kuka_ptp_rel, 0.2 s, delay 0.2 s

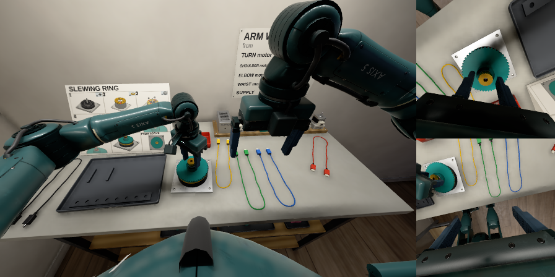R joints 95 39 -66 123 -71 110 -92, 327 -133 255, 0 0 -100, 0 -100 0, 110. L joints 80 21 -81 97 -99 96 34, 440 36 95, 0 -1 -100, 66 75 0, 45. Torso joints 408. Base. Camera 113 -5 484, 75 -4 -66, -6 -100 0

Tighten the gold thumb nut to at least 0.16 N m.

L: GRIP(31.4)
